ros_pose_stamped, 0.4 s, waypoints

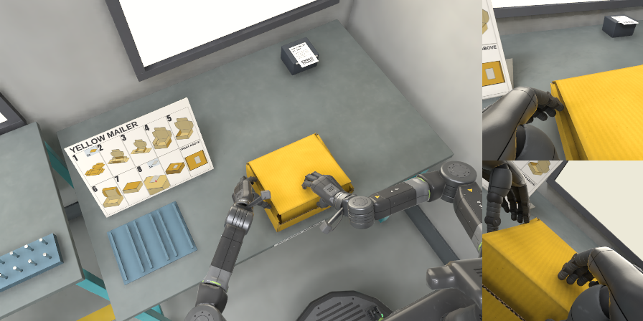R 489 -1 905, 29 5 -96, 94 16 29, 56, tips 15 13 125, 22 82 125, 4 85 126, -13 91 122, -27 89 109. L 579 145 882, 1 -58 -82, -100 -3 2, 90, tips 15 6 124, 21 -99 125, 4 -99 125, -12 -100 122, -28 -99 105. Base. Camera 107 385 2112, 44 -17 -88, -43 -90 -4
right_pose: {position: {x: 0.4890, y: -0.0010, z: 0.9045}, orientation: {x: 0.637, y: 0.757, z: 0.113, w: 0.095}}
right_gripper: {position: 0.0559}
right_thumb: {thumb_x: 0.0149, thumb_y: 0.0129, thumb_z: 0.1246}
right_index: {index_x: 0.0215, index_y: 0.0824, index_z: 0.1254}
right_middle: {middle_x: 0.0043, middle_y: 0.0852, middle_z: 0.1259}
right_ring: {ring_x: -0.0126, ring_y: 0.0908, ring_z: 0.1217}
right_little: {little_x: -0.0271, little_y: 0.0894, little_z: 0.1091}
left_pose: {position: {x: 0.5788, y: 0.1447, z: 0.8822}, orientation: {x: 0.686, y: -0.661, z: 0.213, w: 0.217}}
left_gripper: {position: 0.0902}
left_thumb: {thumb_x: 0.0149, thumb_y: 0.0062, thumb_z: 0.1243}
left_index: {index_x: 0.0210, index_y: -0.0992, index_z: 0.1253}
left_middle: {middle_x: 0.0040, middle_y: -0.0989, middle_z: 0.1251}
left_ring: {ring_x: -0.0123, ring_y: -0.0998, ring_z: 0.1218}
left_little: {little_x: -0.0281, little_y: -0.0993, little_z: 0.1051}
base: {forward: 0.0000, left: 0.0000, turn_left: 0.000}

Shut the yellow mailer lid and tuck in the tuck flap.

right_pose: {position: {x: 0.4789, y: -0.0024, z: 0.8758}, orientation: {x: 0.640, y: 0.764, z: 0.064, w: 0.056}}
right_gripper: {position: 0.0771}
right_thumb: {thumb_x: 0.0149, thumb_y: 0.0021, thumb_z: 0.1246}
right_index: {index_x: 0.0204, index_y: 0.0953, index_z: 0.1255}
right_middle: {middle_x: 0.0043, middle_y: 0.0945, middle_z: 0.1252}
right_ring: {ring_x: -0.0126, ring_y: 0.0928, ring_z: 0.1217}
right_little: {little_x: -0.0271, little_y: 0.0934, little_z: 0.1071}
left_pose: {position: {x: 0.5781, y: 0.1456, z: 0.8745}, orientation: {x: 0.686, y: -0.663, z: 0.213, w: 0.210}}
left_gripper: {position: 0.0752}
left_thumb: {thumb_x: 0.0063, thumb_y: 0.0020, thumb_z: 0.1243}
left_index: {index_x: 0.0209, index_y: -0.0992, index_z: 0.1253}
left_middle: {middle_x: 0.0040, middle_y: -0.0991, middle_z: 0.1251}
left_ring: {ring_x: -0.0123, ring_y: -0.0997, ring_z: 0.1218}
left_little: {little_x: -0.0278, little_y: -0.0986, little_z: 0.1051}
base: {forward: 0.0001, left: 0.0001, turn_left: 0.000}
